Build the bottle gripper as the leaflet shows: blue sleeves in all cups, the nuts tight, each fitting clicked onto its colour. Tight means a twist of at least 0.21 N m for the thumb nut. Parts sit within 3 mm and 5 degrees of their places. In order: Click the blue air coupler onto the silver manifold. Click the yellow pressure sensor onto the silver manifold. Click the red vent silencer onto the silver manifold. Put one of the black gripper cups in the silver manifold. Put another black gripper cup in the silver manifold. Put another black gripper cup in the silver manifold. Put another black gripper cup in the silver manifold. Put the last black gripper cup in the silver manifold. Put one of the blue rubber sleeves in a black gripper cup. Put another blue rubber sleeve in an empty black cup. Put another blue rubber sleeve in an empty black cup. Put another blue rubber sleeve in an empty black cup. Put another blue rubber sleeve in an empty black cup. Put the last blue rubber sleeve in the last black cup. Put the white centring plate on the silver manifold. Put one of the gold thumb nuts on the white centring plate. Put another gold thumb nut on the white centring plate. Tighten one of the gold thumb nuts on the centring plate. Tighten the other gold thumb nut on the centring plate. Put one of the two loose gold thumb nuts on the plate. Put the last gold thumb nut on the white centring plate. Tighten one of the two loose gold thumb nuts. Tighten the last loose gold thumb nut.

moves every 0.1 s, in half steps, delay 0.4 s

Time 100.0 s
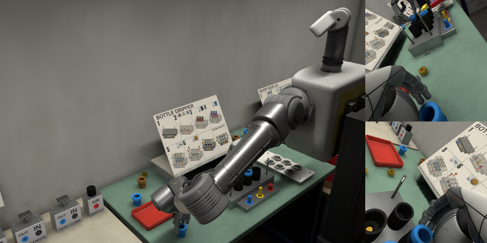C525 R564725605500600500403500526030t514526634i526572635m507572635r489545564e670692629 L496744522500600500458500409054t513484634i526414636m507414636r489456571e512644435

Rt497506499
Rt498507499
Rt499504500i500499500m500499500 Lt501497500i500504500m500504500
R504500501500502498500t500501500i500499500m501500500 Lt501495500i500506500m500505500
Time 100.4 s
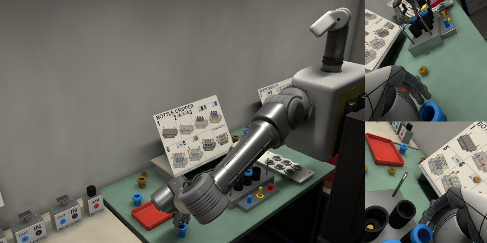C525 R564726605499600500403500526032t514524634i526572635m507572635r489545564e670692628 L496744522500600500458500409054t513484634i526414636m507414636r489456571e512644435

Rt500501500i500500499 Lm500506500
R502500500500504500500t500501500i500500499m501500500 Lt501496500i500506499m500506499
Rt500501499i500501500m500501500 Lt501496501i500507500m500506500
R504498499500504500500t500501499 Lt501497500i500506500m500505500
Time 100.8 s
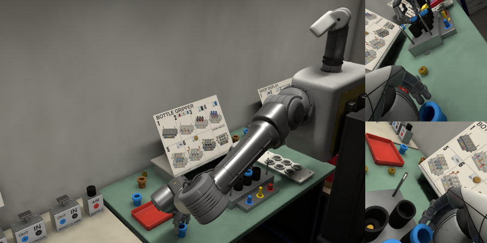C525 R564726605499600500403499526035t514521635i526573636m506573635r489545564e670692628 L496744522500600500458500409051t513483634i526416636m507416636r489456571e512644435

Rt500498499i499505500m499504499 Lt500501500i500505500m500499500
R502496500500502500500t499494499i499511499m500510499r500499504 Lt500496499i500501499m500501499
R504486501500502500500t499492500i499512500m500513500r500499505 Lt501493499i499501499m499502499r500500497
R509466503t499496500i500507500m500507500r500499506 Lt501493499
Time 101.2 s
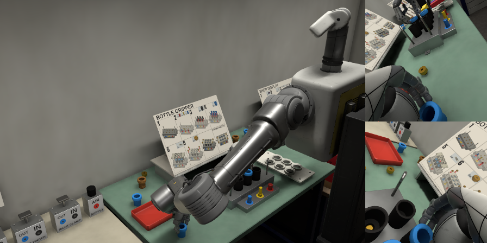C525 R564727605500600500404500528039t513520634i527575636m507575635r489545564e670693627 L496744522500600500458500409039t514479634i526423636m507423635r489456571e512644435

R525456517500502500500t500500501i500501500e509484523 L502490500t500496500r500500497
R550456539t500503500m500499500r500500502e541474534 L502478502500498500500t500497500i500503500m500502500r500500497
R571464558500502500500r500500501e570466538 L502466514500496500500t500497500r500499497
R579474569500504500500e587456540 L501458532500492500500m500502500
